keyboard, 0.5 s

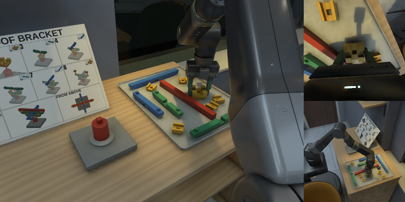R 187 461 727, 0 100 -1, 100 0 -2, 56. Base. Camera 488, 1 57 82, 100 -2 0

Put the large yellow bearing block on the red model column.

> r10 x11
